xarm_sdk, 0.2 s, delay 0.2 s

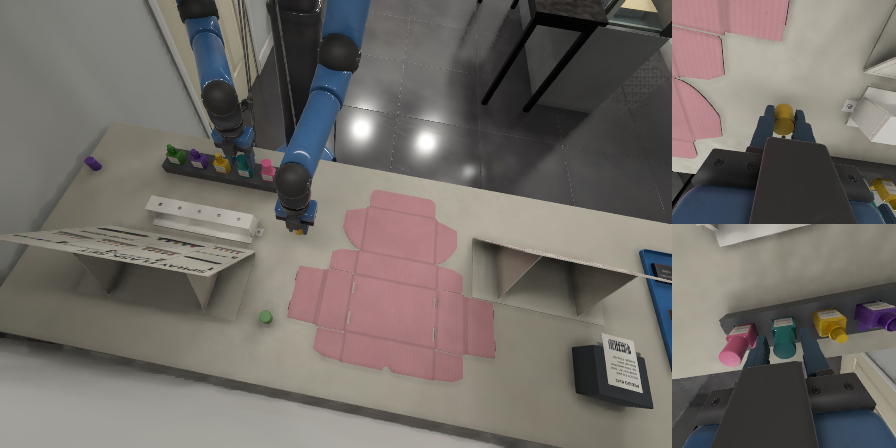R 390 -42 97, 0 0 -100, 0 -100 0, 46. L 546 160 63, 0 1 -100, 0 -100 -1, 28. Base. Camera 892 282 827, -44 -3 -90, -18 98 6
right.set_servo_cartesian([390.4, -41.8, 96.8, -179.8, 0.0, 0.0])
right.set_gripper_position(413)
left.set_servo_cartesian([546.5, 160.5, 63.0, -179.7, 0.1, 0.1])
left.set_gripper_position(254)
base.move(0.0, 0.0, 0.0)

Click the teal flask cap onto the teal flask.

right.set_servo_cartesian([389.6, -42.1, 101.7, -179.8, 0.0, 0.0])
left.set_servo_cartesian([545.0, 158.2, 67.4, -179.7, 0.0, 0.1])
left.set_gripper_position(173)
base.move(0.0, 0.1, 0.0)
